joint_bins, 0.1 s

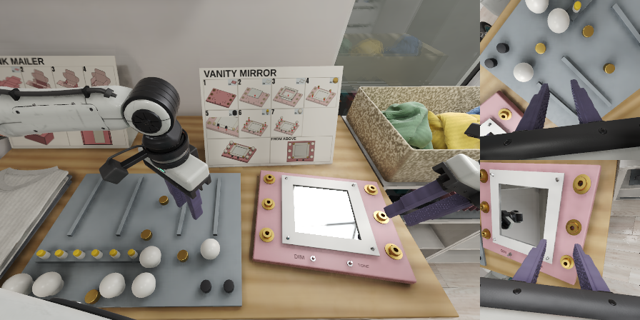R joints 83 65 -88 94 -70 77 20, 456 -282 90, -5 41 -91, 9 -91 -41, 50. L joints 86 52 -87 126 88 -91 51, 358 188 102, 1 0 -100, 39 92 0, 40. Torso joints 302. Base. Camera 148 19 512, 67 16 -73, 23 -97 0

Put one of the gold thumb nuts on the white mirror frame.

128 128 128 128 128 128 128 100 127 138 129 135 127 128 137 80 128 128 128 128
